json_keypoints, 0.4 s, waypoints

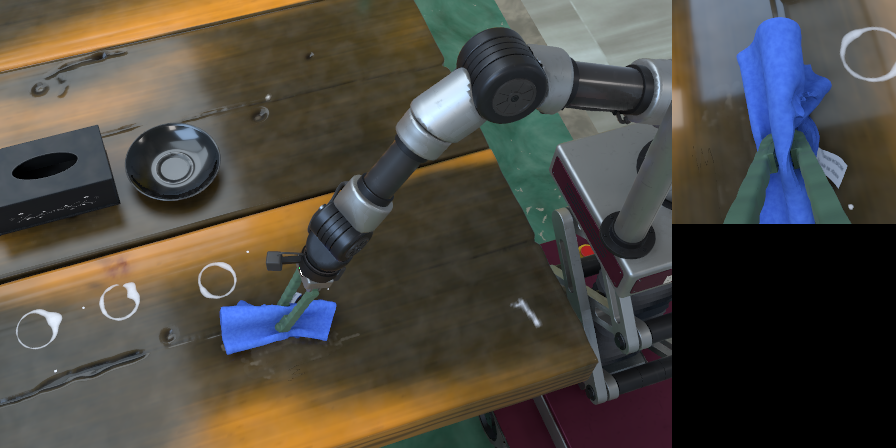R 63 711 783, -1 38 -92, 100 0 -1, 5. Camera -688 908 2354, 49 -19 -85, -32 -95 2
{"arm": {"points": [63.9, 665.2, 893.4, 50.5, 711.3, 782.7, 75.9, 711.3, 782.5]}}

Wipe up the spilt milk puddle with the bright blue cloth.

{"arm": {"points": [62.8, 649.3, 889.9, 48.9, 694.4, 778.7, 75.9, 694.4, 778.7]}}
